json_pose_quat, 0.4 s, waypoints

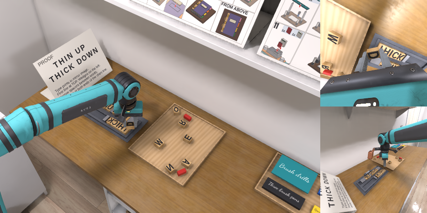R 671 -173 80, 0 0 -100, -53 85 0, 33. Base. Camera 13 -717 1137, 57 34 -75, 52 -85 1
{"arm": {"position": [0.671, -0.173, 0.080], "rotation": [0.001, -0.278, 0.960, -0.002], "gripper": 0.033}, "base": [0.000, 0.000, 0.000]}

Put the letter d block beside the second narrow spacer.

{"arm": {"position": [0.674, -0.103, 0.079], "rotation": [0.002, -0.513, 0.858, -0.001], "gripper": 0.028}}
